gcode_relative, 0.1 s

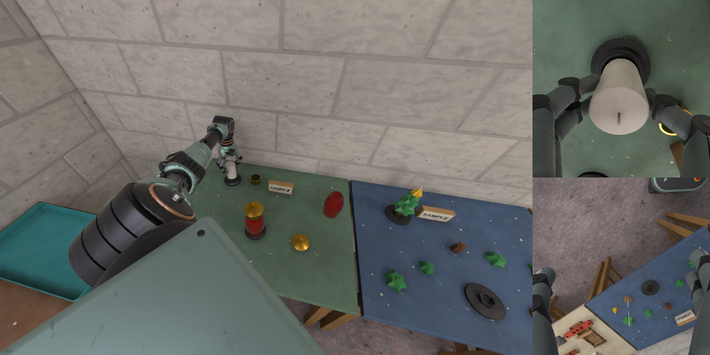R 341 -462 498, 0 0 -100, 0 100 0, 126, tips 0 -75 146, 12 74 147, -12 74 147. L 439 678 89, -1 1 -100, 99 -14 -1, 39, tips 0 28 145, 12 -28 146, -12 -28 146. Base. Head 47 47. Camera 107 60 740, 46 51 -73, 74 -68 0

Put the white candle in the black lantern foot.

T2 G91 G1 X0.8 Y0.1 Z-4.0 A0.0 B0.0 C0.0 S23.7
